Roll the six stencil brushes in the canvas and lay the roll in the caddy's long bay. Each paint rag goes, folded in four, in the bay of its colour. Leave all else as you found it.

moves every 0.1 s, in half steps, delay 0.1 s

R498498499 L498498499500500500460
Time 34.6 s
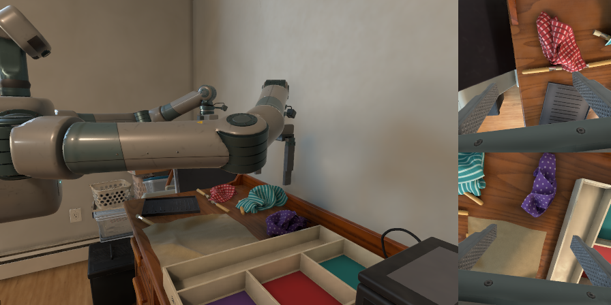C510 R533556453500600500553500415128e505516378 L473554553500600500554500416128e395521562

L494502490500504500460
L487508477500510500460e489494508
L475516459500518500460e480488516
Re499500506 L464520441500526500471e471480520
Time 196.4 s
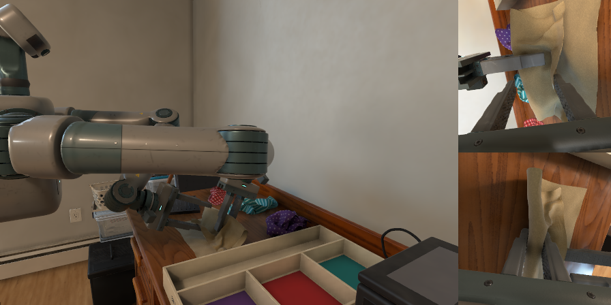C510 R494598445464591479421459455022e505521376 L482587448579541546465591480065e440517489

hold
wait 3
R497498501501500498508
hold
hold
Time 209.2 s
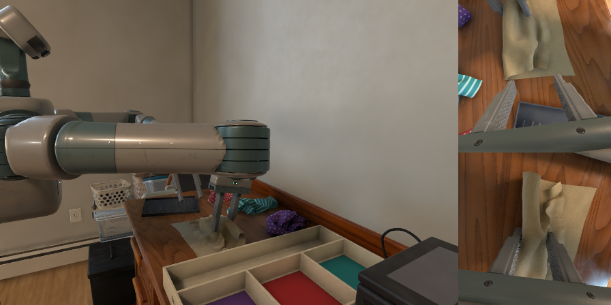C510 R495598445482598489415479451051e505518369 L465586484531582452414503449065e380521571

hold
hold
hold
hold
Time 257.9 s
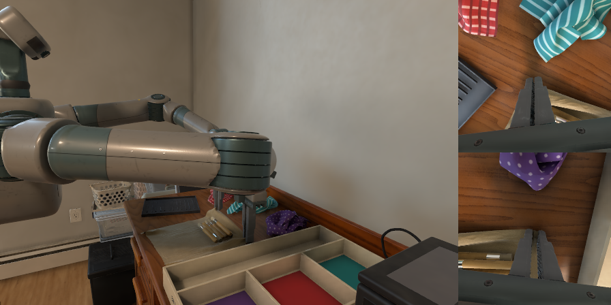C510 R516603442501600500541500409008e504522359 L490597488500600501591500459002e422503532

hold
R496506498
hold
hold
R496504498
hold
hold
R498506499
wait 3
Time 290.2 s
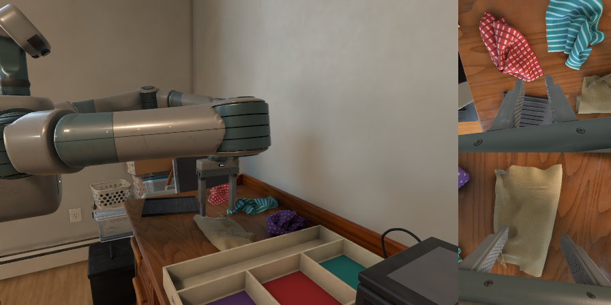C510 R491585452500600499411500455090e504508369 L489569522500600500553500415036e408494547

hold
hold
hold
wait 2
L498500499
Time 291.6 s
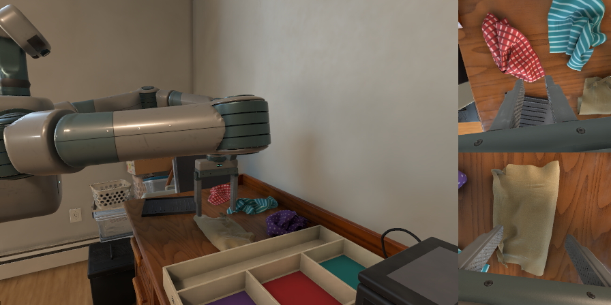C510 R490586453500600500410500457121e504507370 L489569523500600500553500415036e407494548

R500512504
R502512505500498500500
R503510504
R501510503
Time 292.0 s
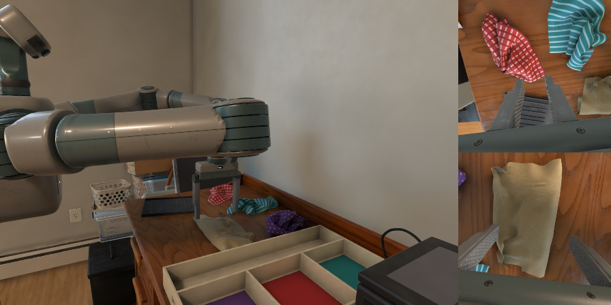C510 R491588454500600500410500456122e504509371 L489569523500600500553500415036e407494548

R499512502
R499512502500498500500
R499512502
R499512502
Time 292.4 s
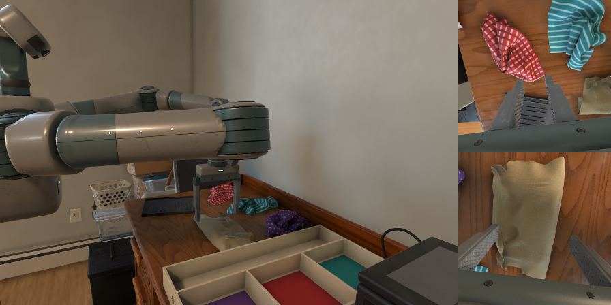C510 R491590454500600499410500456122e505510371 L489569523500600500553500415036e407494548

R499512502500498500500
R501512503
R501510503
R499510502501498498500
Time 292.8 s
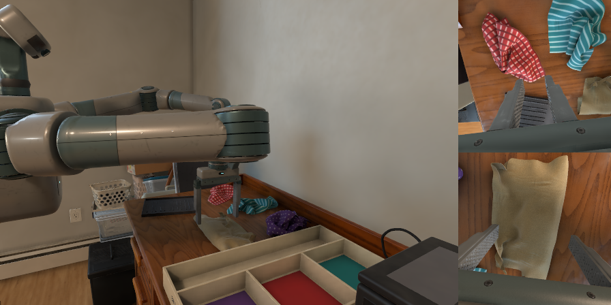C510 R491593455500600499411499455122e505512372 L489569523500600500553500415036e407494548

R499510502
R499512502
R500512500
R500512500
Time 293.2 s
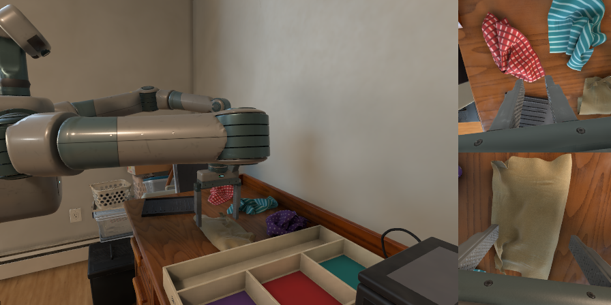C510 R491595455500600500411500454122e505513372 L489569523500600500553500415036e407494548

R500512500
R500510500
R499510502
R499510502
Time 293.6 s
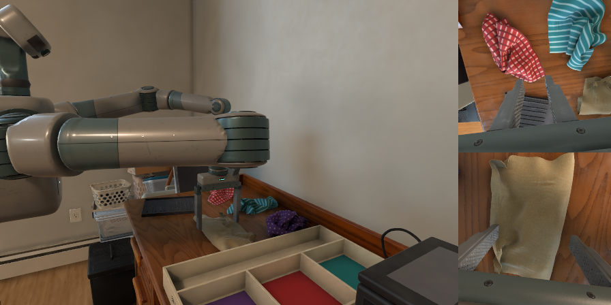C510 R492598455500600500411500454122e505514372 L489569523500600500553500415036e407494548

R500512500
R500512500
R498512499
R498512499
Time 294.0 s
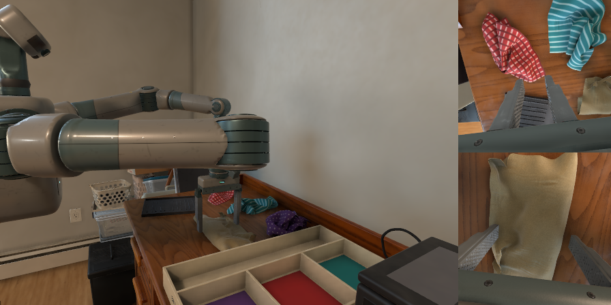C510 R492600455500600500411500454122e505516373 L489569523500600500553500415036e407494548

R498512499
R498512499
R497508501
hold
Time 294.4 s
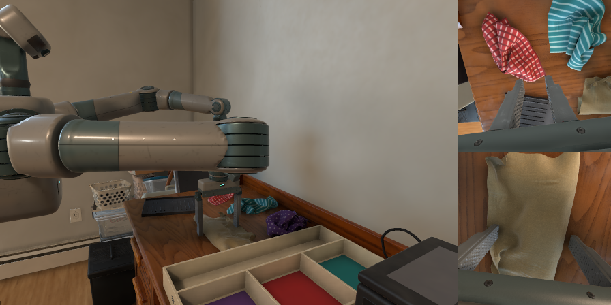C510 R492602455500600500411500454122e505517373 L489569523500600500553500415036e407494548

hold
hold
R498498499500500500497
hold
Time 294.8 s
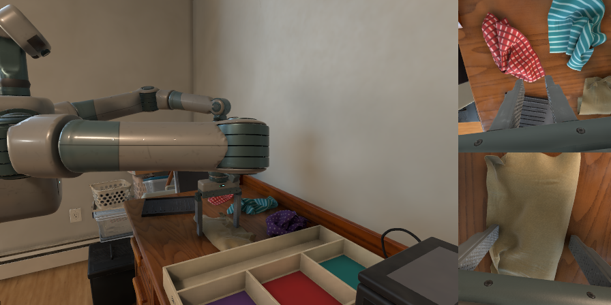C510 R492603455500600500411500454119e505517373 L489569523500600500553500415036e407494548

R498498499500500500497
hold
R498498499500500500497
hold
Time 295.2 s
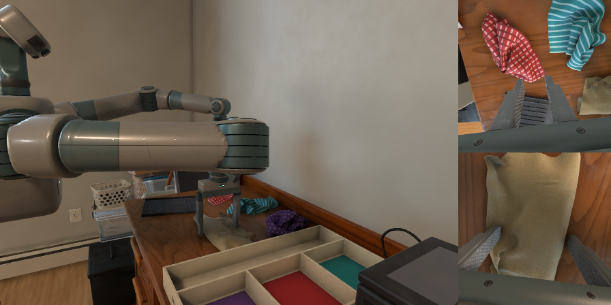C510 R492603455500600500411500454113e505517373 L489569523500600500553500415036e407494548

R498500499500500500497
hold
R497498501500500500497
hold
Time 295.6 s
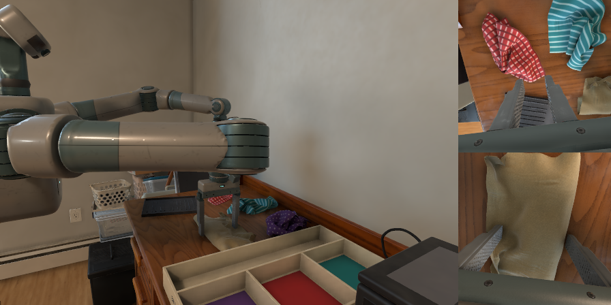C510 R492603455500600500411500454107e505518373 L489569523500600500553500415036e407494548

R497498501500500500497
hold
R498500499500500500497
hold
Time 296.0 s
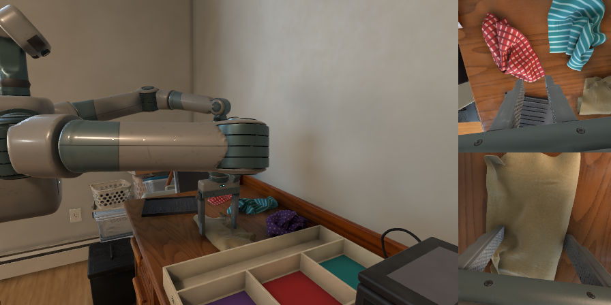C510 R492603455500600500411500454101e505518373 L489569523500600500553500415036e407494548

R500498500500500500497
hold
R498498499500500500497
hold
